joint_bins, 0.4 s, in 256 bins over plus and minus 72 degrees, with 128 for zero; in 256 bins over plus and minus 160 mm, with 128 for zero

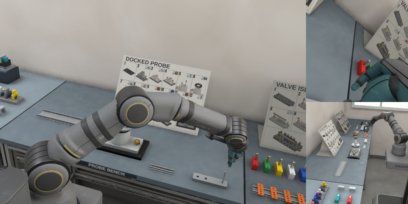R joints 54 47 -10 66 42 42 -59, 419 -477 959, -1 0 -100, 91 -42 -1, 11, tips 13 23 104, 13 56 105, 5 37 62. Torso joints 563. Base. Camera -407 -352 1592, 86 19 -48, 26 -96 9

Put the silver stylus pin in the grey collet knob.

128 128 128 129 128 127 128 34 128 128 128 128 128 128 128 128 128 128 128 128 128
